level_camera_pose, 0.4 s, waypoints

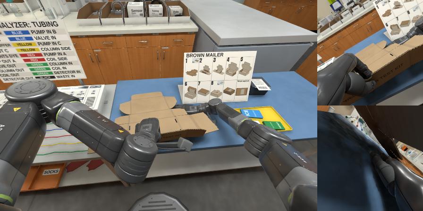R 129 646 468, -43 90 5, -89 -44 10, 30, tips 56 104 75, 27 144 97, 5 153 102, -18 145 98, -40 121 88. L -3 430 235, 18 97 18, 8 16 -98, 0, tips 14 -39 124, 19 -52 126, 4 -51 126, -13 -49 122, -28 -50 109. Base. Head -3 46. Camera 1398, 0 74 67, 100 0 0
R532662367457590505411456510030t500500500i500500500m500500500r500500500l500500500 L499607309518597518508516402000t500500500i500500500m500500500r500500500l500500500 B500500500 E500500

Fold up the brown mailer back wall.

R533662367457590505411456510030i499500500m500499500l499502497 L501614308518597517505517402000t502479491i500515494m500503499r501503499 E499500
